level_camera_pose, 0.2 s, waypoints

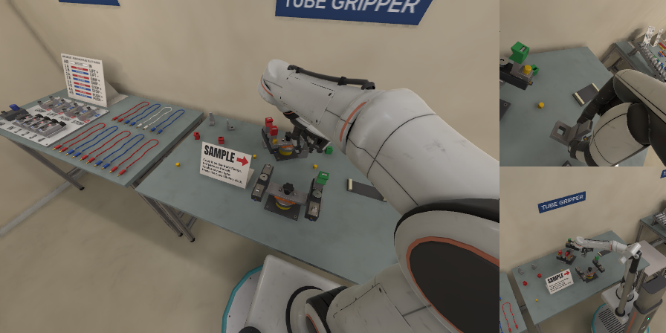R 208 426 454, 2 100 3, 100 -3 7, 12, tips 22 43 176, 22 89 178, 9 64 89, -15 60 80, -31 59 73. Base. Camera 643, 0 76 65, 100 0 0
R552606363502600503600497507012t500500500i500500500m500500500r500500500l500500500 B500500500

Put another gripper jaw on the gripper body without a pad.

R537604361501600501599499487000t502517495i502483495l501500500 B499500501
